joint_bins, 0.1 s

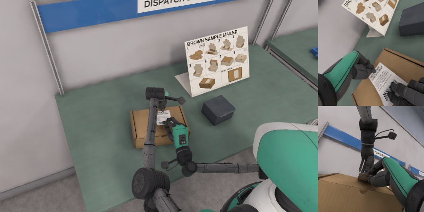R joints 25 17 -62 99 104 76 -74, 531 -34 990, 93 -7 -37, 33 -33 89, 0, tips 14 41 124, 23 51 125, 6 53 125, -10 43 56, -22 42 51. L joints 63 0 -41 61 42 -72 -9, 613 -67 990, 0 0 -100, -69 73 0, 0, tips 12 -53 120, 21 -42 122, 3 -56 127, -13 -51 122, -28 -53 109. Torso joints 311. Base. Camera 31 397 1834, 53 -41 -74, -55 -84 7

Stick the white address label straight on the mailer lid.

128 128 128 128 128 128 128 0 128 128 128 128 128 128 128 128 128 128 128 128 128 128 128 127 128 128 127 128 129 128 0 128 128 128 128 128 128 128 128 128 128 128 128 128 128 128 128 128 128 128
